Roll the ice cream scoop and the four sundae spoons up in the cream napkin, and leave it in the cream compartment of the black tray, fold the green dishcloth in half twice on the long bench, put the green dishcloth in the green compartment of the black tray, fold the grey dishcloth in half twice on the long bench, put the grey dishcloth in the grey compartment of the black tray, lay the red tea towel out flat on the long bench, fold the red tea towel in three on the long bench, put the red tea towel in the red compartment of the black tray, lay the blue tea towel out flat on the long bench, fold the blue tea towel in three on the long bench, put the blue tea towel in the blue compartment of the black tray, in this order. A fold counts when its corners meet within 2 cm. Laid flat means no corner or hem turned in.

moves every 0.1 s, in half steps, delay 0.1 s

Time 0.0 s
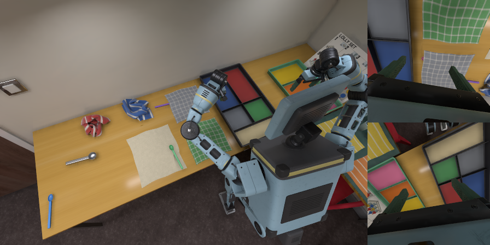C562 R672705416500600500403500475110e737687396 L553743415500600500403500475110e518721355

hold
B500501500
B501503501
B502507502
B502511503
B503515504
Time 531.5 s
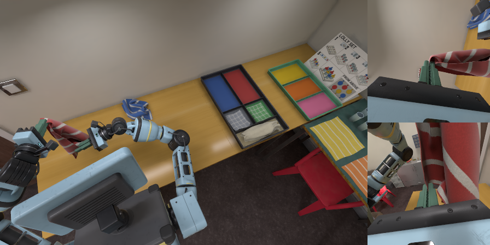C562 R385710323415514449448500586002e503733345 L376662334485530594505595470002e332691249

R506496507505504498500 L493506502496498499500
R512492518512508496500 L486510503492496499500
R521486530520512493500 L477518504488494498500
R527484541524516488500 L470522506484490496500
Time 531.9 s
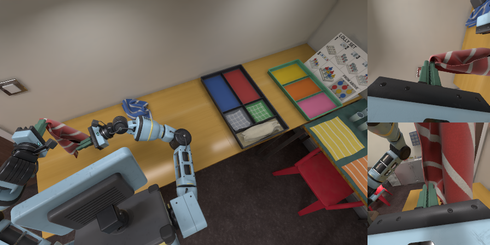C562 R387709325414519453452496588002e505730346 L374663335484534592506594466002e332691249

R528480543525518486500 L467526509480490496500
R526480542527520487500 L470526512482490497500
R523480541527520487500 L475524510486492497500
R521478540525518484500 L478520507491494496500
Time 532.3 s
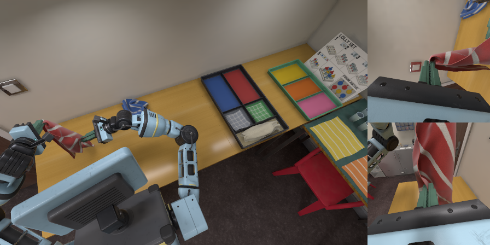C562 R393705334411535471463482591002e512718346 L367669337478547586511588455002e333691250

R520478538525518484500 L480516507493494497500
R519476535525518484500 L482516508492494499500
R517478534525518484500 L483514511492496499500
R517478533525518486500 L482514512493496497500
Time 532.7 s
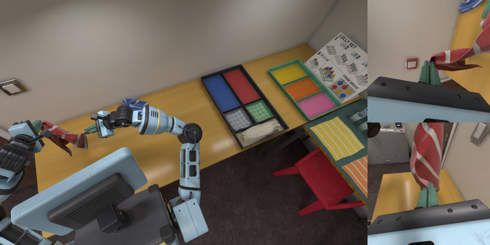C562 R397700343413549490472469591002e515705343 L363672338476552582515585450002e333691251

R516480532525518486500e508446479 L482516512493496497500
R517478534525518484500 L485518511493494497500
R517478534525520484500 L484516509493494497500
R514476536525518484500 L483514511490496498500
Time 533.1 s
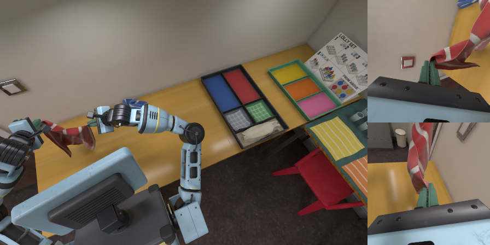C562 R401695350419558512480455587002e517694339 L359676341474557578519582446002e334692252

R512476537524516483500 L484514513492496499500
R512476537522516481500e478470485 L486512514493496497500
R510476534521516478500e468478488 L486512514494496498500
R509476533520514476500e458482488 L489512513494496498500
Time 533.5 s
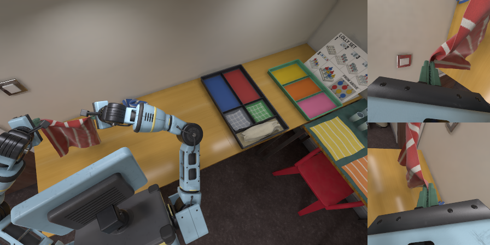C562 R404690358430564532483442580002e513686335 L356679343473563573522578441002e335692254

R503478536518514475500e449484487 L489514513494496498500
R501478537518514475500e446484485 L489512513494496498500
R501478535519514473500e445484481 L486510514494496498500
R501478535519512473500e445482476 L486510514493496497500
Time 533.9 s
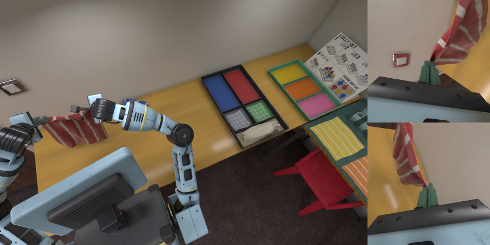C562 R405685365447570548480435573002e503682332 L353681346472566570525575439002e336692256

R500478534518512475500e444484474 L488512515493496497500
R502478533520514476500e446488475 L488512515494496498500
R500484528517512479500e455492478 L490510513496496499500
R497488518512508485500 L496506511
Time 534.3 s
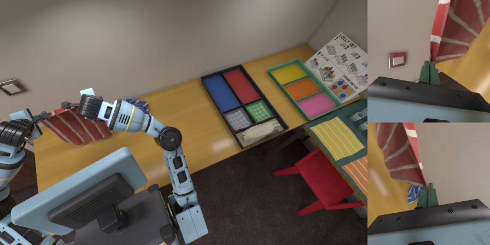C562 R405680373466571561473430566002e491679327 L351684349471570565528572436002e338692259

R498492510 L498504506
L500502500498500499500
L500500500
L500500500
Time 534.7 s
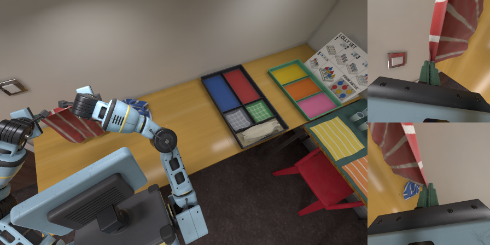C562 R404679375471570565472429564002e486678324 L350685350471571565529571435002e339692260

hold
hold
hold
hold
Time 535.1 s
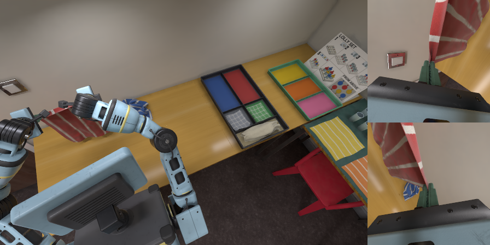C562 R404679374471570565472429564002e486678324 L350685351471571565529571435002e339692260

hold
hold
hold
hold
